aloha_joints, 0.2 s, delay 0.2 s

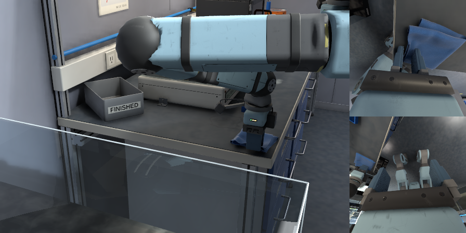R joints 91 20 -82 104 -87 98 -96, 510 -19 250, 0 0 -100, 0 -100 0, 94. L joints 89 64 -118 131 69 -69 117, 390 312 19, 0 1 -100, 72 -70 0, 22. Torso joints 291. Camera -410 851 499, 86 -33 -39, -36 -93 0
[1.546, 1.115, -2.056, 2.282, 1.213, -1.207, 2.035, 0.23, 1.582, 0.352, -1.424, 1.819, -1.523, 1.714, -1.670, 1.00, 0.291]

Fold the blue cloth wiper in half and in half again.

[1.544, 1.100, -2.049, 2.273, 1.219, -1.209, 2.041, 0.06, 1.582, 0.352, -1.424, 1.819, -1.523, 1.714, -1.671, 1.00, 0.291]
